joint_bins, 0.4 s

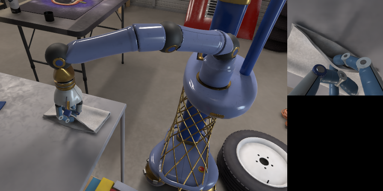R joints 38 67 -32 39 30 79 31, 486 -481 975, 0 0 -100, 2 -100 0, 14, tips 0 28 99, 7 1 141, -11 3 143. Torso joints 590. Camera 914 -133 1535, -74 -17 -65, -28 96 7

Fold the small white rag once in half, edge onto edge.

128 128 128 128 128 128 128 35 128 127 127 135 132 132 120 133 132 128
